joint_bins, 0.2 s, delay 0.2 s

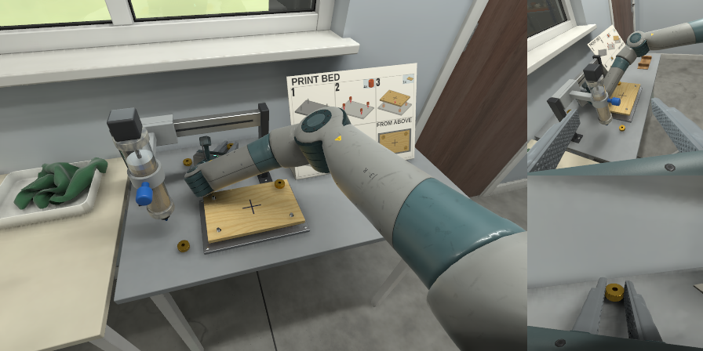R joints 81 3 -121 70 18 -84 -58, 855 -80 22, 87 -40 -29, -41 -91 0, 27. L joints 23 66 29 130 -54 82 -10, 402 311 391, 37 -82 -44, -91 -41 0, 110. Torso joints 603. Base. Head -14 44. Camera 135 -17 572, 70 -17 -70, -24 -97 0

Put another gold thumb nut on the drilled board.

133 134 128 150 127 118 130 0 128 128 128 128 128 128 128 219 128 128 128 128 128 128
